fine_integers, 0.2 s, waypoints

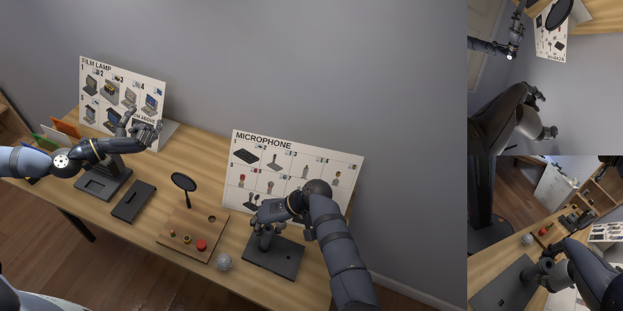R 515 -190 950, -4 -2 -100, -32 95 -1, 26, tips 16 25 124, 25 66 126, 7 66 125, -10 43 56, -22 42 51. L 559 200 1221, 95 0 31, -12 92 36, 39, tips 16 -10 124, 15 -84 125, 6 -43 74, -10 -40 66, -22 -40 59. Camera 136 -241 1776, 57 25 -78, 41 -91 1
51480,-18973,95028,5012,-30535,254,2576,1560,2536,12445,2477,6578,12606,653,6646,12492,-1000,4301,5565,-2187,4194,5050,55860,19962,122118,2457,12422,3394,3872,1553,-978,12433,1481,-8379,12494,636,-4320,7387,-975,-3989,6573,-2176,-3956,5943

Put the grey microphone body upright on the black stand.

51506,-18981,94569,5022,-30638,277,1109,1940,5781,11235,2096,4488,11893,507,5091,11821,-1016,4328,5555,-2150,4193,5042,55828,19960,122138,2457,12418,3395,3942,1575,-966,12427,1480,-8369,12493,637,-4322,7397,-978,-4037,6563,-2163,-3957,5953
